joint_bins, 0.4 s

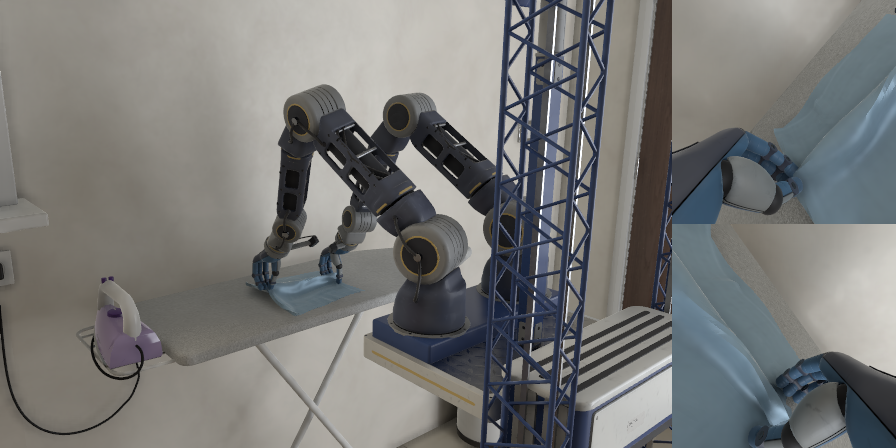R joints -12 46 -2 111 22 -15 -14, 744 -43 895, 1 -3 -100, 100 3 1, 46, tips 13 10 105, 18 69 106, 4 69 106, -10 70 102. L joints 22 42 20 117 33 -17 -42, 725 175 925, 0 0 -100, -100 -8 0, 0, tips 13 -36 102, 17 -48 104, 3 -46 105, -10 -44 102. Torso joints 600. Camera -620 1012 1498, 76 -60 -25, -62 -79 0

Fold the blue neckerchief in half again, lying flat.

128 128 128 128 128 128 128 89 128 136 128 128 119 128 128 119 128 128 119 128 128 128 128 128 128 128 128 0 128 128 128 128 128 128 128 128 128 128 128 128 128
